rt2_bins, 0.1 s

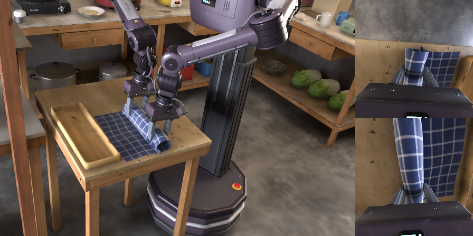R 448 -77 32, 10 -3 -99, 93 -34 10, 47. L 504 79 33, 9 -3 -99, 93 -34 10, 47. Camera 1340 706 774, -70 -47 -54, -61 78 12

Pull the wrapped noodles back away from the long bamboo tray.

0 123 130 128 130 135 128 154 123 130 128 129 135 129 154
